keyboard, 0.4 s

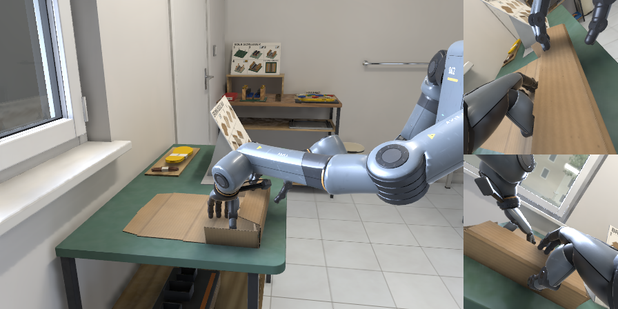R 95 409 971, -47 87 -13, -88 -46 16, 61, tips 17 8 123, 27 85 125, 6 86 124, -16 85 121. L -15 474 902, -1 100 2, 24 3 -97, 96, tips 15 14 121, 29 -104 124, 6 -110 123, -18 -107 121. Base. Camera 489, 0 29 96, 100 1 0

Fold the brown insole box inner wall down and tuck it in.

R> a3 w1 L> w1 x9 thumb 1 0 0 index 0 1 1 middle 0 1 0
